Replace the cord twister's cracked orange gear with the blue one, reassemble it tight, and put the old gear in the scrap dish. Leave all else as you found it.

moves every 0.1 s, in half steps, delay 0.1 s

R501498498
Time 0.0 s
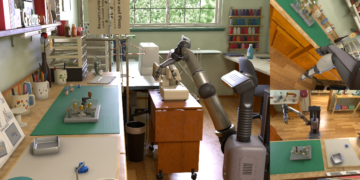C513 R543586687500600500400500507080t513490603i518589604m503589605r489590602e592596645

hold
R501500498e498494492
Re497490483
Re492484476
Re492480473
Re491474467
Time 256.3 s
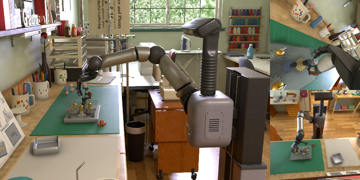C513 R433596636500600507427495568032t513517604i520562605m505562606r491534555e525546625

R543452425498470499500e550472512
R563480395497460498500e564468516
R574492379496454499500e567468516
R578498374496452499500e564474516
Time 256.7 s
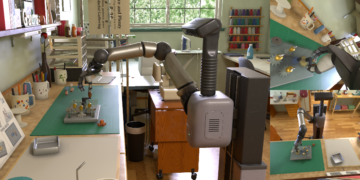C513 R440589624499600506417496555032t513517604i520562605m505562606r491534555e532541627

R579498372495452497500e555480515
R575504377495450497500
R569514383495450497500
R561534399495450497500e516508530
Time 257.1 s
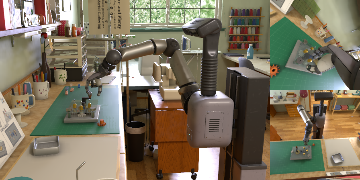C513 R452589604499600504405498530032t513517604i520562605m505562606r491534555e542537629

R549558417495450497500e494530549
R534572443495454497500e478546562
R520576467497462498500e474548557
R508558484496474499500
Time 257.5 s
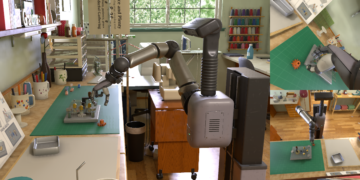C513 R460598591500600501400500503032t513517604i520562605m505562606r491534555e543540635

R504534493
hold
R502502497500498500500
hold
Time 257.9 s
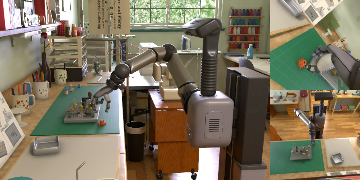C513 R461604590500600500400500494032t513517604i520562605m505562606r491534555e540545640

hold
R499526497
R501550496
R502568497
R502564497
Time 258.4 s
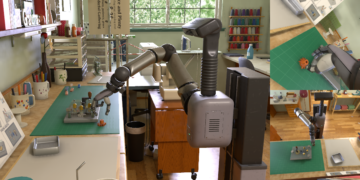C513 R461609589500600500400500494032t513517604i520562605m505562606r491534555e539545640

R502544497
hold
hold
R501500498
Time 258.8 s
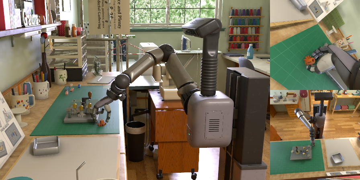C513 R461616589500600500400500494032t513517604i520562605m505562606r491534555e537545638

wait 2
Rt500505500i500495500m500494499
hold
Ri500495500m500494500
Rt500504500i500495500m500495500
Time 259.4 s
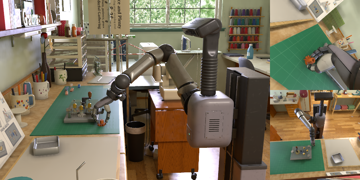C513 R461616589500600500400500494024t513521604i520558605m505557605r491534555e537545638

Rt500504500i500495500m500496500
Rt500504500i500495500m500495500
Rt500504500i500495500m500495500
Rt500504500i500495500m500495500
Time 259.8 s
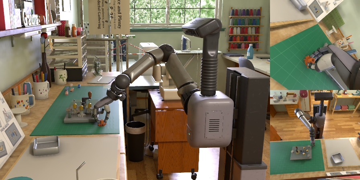C513 R461616589500600500400500494014t513525604i520552605m505552605r491534555e537545638

Rt500499500i500494500m500499500
Rt500501500i500498500m500499500
Rt500508498i499497499m500496498
Rt501515496i498496498m500494497r500500497
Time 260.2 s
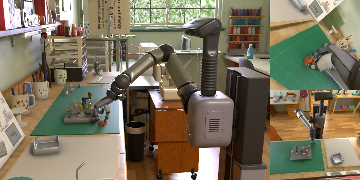C513 R461616589500600500400500494012t513524605i521548606m505550606r491534555e537545638

Rt501512496
Rt501512496
Ri499494498r500500498
Rr500500498
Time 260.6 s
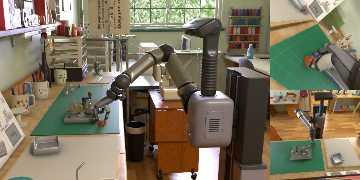C513 R461616589500600500400500494010t513527604i520549606m506549605r491534552e537545638

Rr500500498
hold
R501486498r500501498
R501466498e507502507
R491438496e507500507
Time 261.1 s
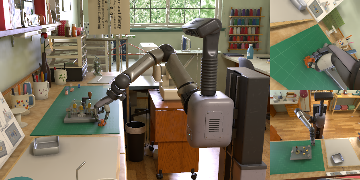C513 R461615589500600500400500494010t513527604i520549606m506549605r491535549e537545638

R476412496r500501498e503498499
R448408494e482498483
R413424492e454504464
R386452491e427514451
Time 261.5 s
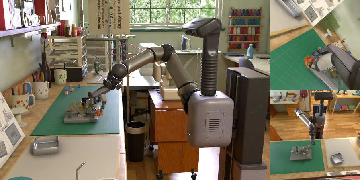C513 R456602589500600500400500494010t513527604i520549606m506549605r491536547e538545638

R370476489m499494497e410526440
R364492488500500500500t501514496i499493497m499493497e402540434
R362498489t502515495i499492497m499492497
R374500490t502516495
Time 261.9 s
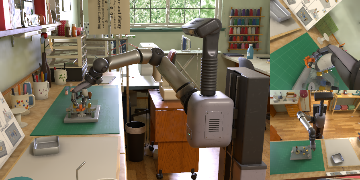C513 R435597587501600500400501494009t513527604i520548605m505549605r491536547e524548629

R395500492
R428500493m500492496
R460500495
hold
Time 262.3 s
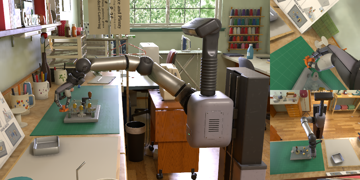C513 R418598586501600500400501494008t513527604i521548605m505549605r491536547e511557617

Rt501510497i498495498m500495498
hold
hold
B500503500
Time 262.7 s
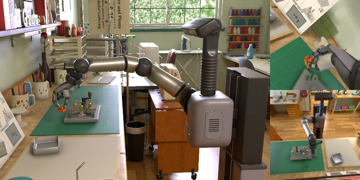C513 R416598586500600500400500494009t513527604i520549605m505549606r491536547e509559616

B501512500
B502525500
B502538500
B503549500
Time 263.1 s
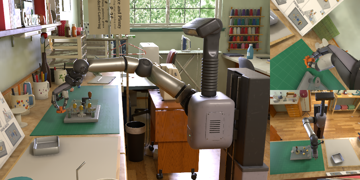C513 R416598580500600500400500494009t513527604i520549605m505549606r491536547e509559611

B503557500
B504563500
B504565501
B504565501
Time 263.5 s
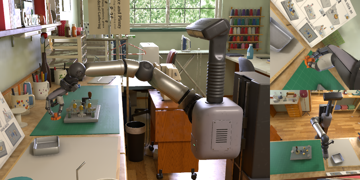C513 R417598555500600500400500494009t513527604i520549605m505549606r491536547e510559588

B503562500
B503557500
B503548500
B502537500
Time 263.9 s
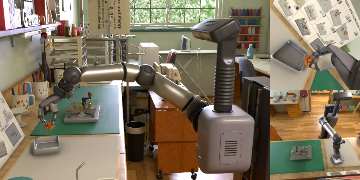C513 R417598529500600500400500494009t513527604i520549605m505549606r491536547e510559562

B502524500
B501511500
hold
hold
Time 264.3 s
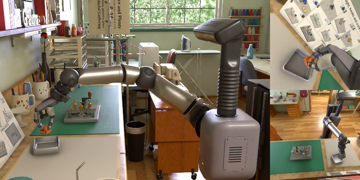C513 R417598520500600500400500494009t513527604i520549605m505549606r491536547e510559551

hold
hold
hold
hold
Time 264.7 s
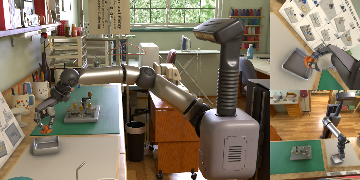C513 R417598521500600500400500494009t513527604i520549605m505549606r491536547e510559551

hold
R502520497t500510497m500494497
R500544493
R499566494
R501574496
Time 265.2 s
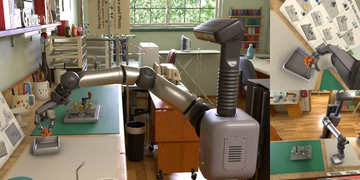C513 R417602521500600500400500494010t513527604i520549605m506549605r491536547e510559551

R501564498
R502546497
R502524497
R504510498
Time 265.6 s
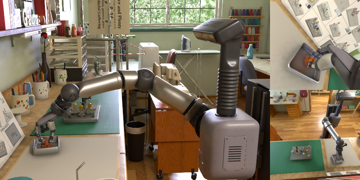C513 R417612521500600500400500494010t513527604i520549605m506549605r491536547e509561552

hold
hold
hold
R501498498
hold
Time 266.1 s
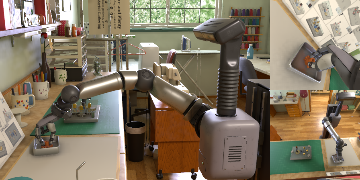C513 R417613521500600500400500494010t513527604i520549605m506549605r491536547e509561552

Rt500506499i499497499m500497499
Rt499500500i500499500m500499500
Rt500499500i500502500m500502500
Rt500498500i500503500m500503500
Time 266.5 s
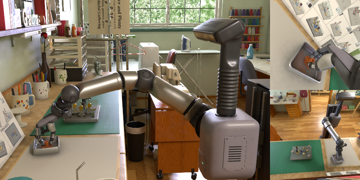C513 R417613521500600500400500494011t513525605i520549605m506550606r491536547e509562552

Rt500497500i500504500m500504500
Rt500492500i500510500m500510500r500499502
Ri500510500m500510500r500499504
Rr500498505
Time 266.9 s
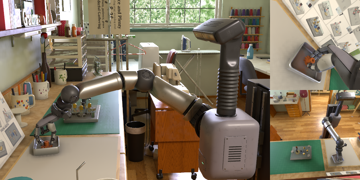C513 R417613521500600500400500494024t513520605i520556605m506557606r491535548e509562552

Rt500498500r500499505
Rr500499504
Rr500500503
hold
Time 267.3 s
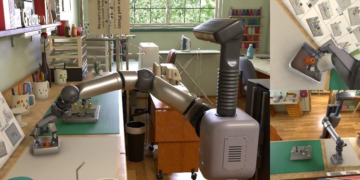C513 R417613521500600500400500494032t513517605i520562605m506562606r491534554e509562552

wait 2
R501484498
R501458498
R507428497
R516408498
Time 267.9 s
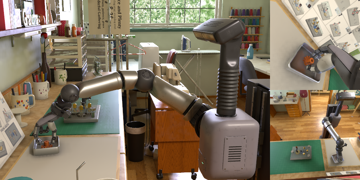C513 R417611521500600500400500494032t513517605i520562605m506562606r491534555e509561552

R532396500e526466508
R552392501
R564398502
R564416502
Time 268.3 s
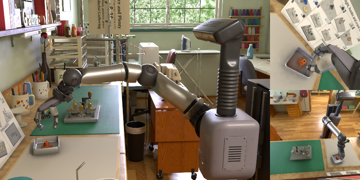C513 R420596521500600500400500494032t513517605i520562605m506562606r491534555e513556553

R550442500
R529468500
hold
hold
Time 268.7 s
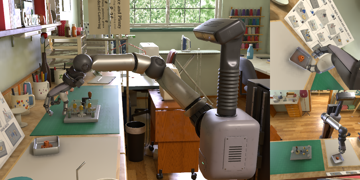C513 R429584521500600500400500494032t513517605i520562605m506562606r491534555e520549556

hold
hold
hold
hold
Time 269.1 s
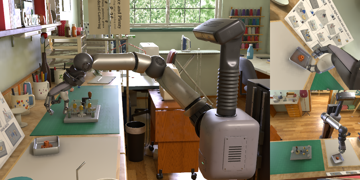C513 R429584522500600500400500494032t513517605i520562605m506562606r491534555e520549556

hold
hold
hold
hold
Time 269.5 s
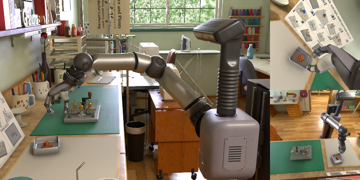C513 R429584522500600500400500494032t513517605i520562605m506562606r491534555e520549556

done
